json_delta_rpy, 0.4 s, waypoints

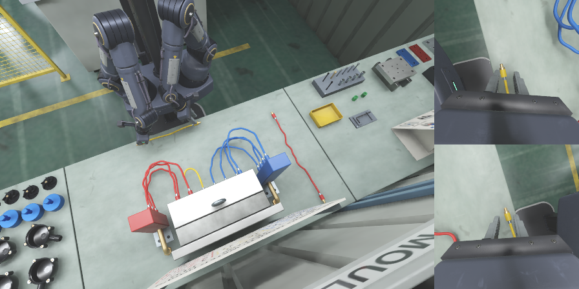R 292 -217 68, -15 -38 -91, -97 22 7, 30. L 289 59 67, 19 35 -92, 94 -33 7, 30. Base. Camera 819 -55 1019, -35 16 -92, 39 92 1

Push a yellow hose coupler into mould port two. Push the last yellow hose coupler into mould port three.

{"right": {"position": {"x": -6.2, "y": 1.8, "z": -9.8}, "rotation": {"roll": 0.7, "pitch": 0.1, "yaw": -3.2}}, "left": {"position": {"x": -8.8, "y": 2.2, "z": -8.5}, "rotation": {"roll": -0.3, "pitch": 0.1, "yaw": 3.0}}}
